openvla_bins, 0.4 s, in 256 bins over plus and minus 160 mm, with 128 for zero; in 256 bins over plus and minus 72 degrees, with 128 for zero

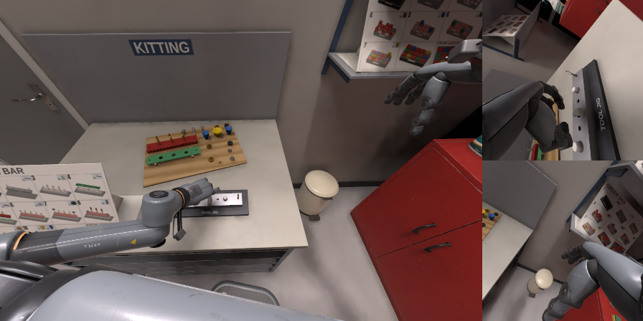R 372 -107 394, 0 64 77, 18 -75 63, 96, tips 17 -13 122, 29 106 123, 6 107 125, -18 107 121. L -136 127 641, -14 25 96, -84 49 -25, 14, tips 18 -25 108, 26 -67 109, 6 -43 75, -13 -40 67. Base. Head 10 50. Camera 1499, 0 -64 -77

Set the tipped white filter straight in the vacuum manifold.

128 128 128 128 128 128 255 128 128 128 128 128 128 128 128 128 128 128 128 132 128 128 145 133 150 36 128 128 128 128 128 128 128 128 128 128 128 128 128 128 128 128 128
